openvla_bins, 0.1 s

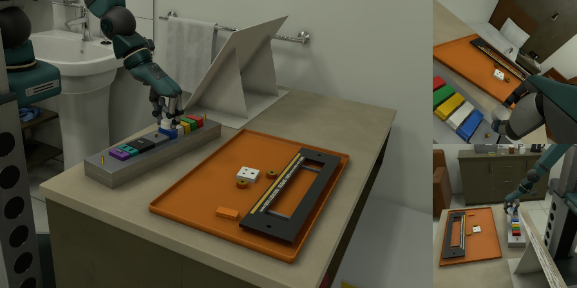R -114 -51 984, -2 88 47, 82 28 -50, 12, tips 15 29 124, 15 66 125, 7 45 63. Base. Camera 475, 6 -90 -43

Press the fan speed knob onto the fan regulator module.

121 128 131 128 128 128 0 128 128 128 128 128 128 128 128 128 128 128 128
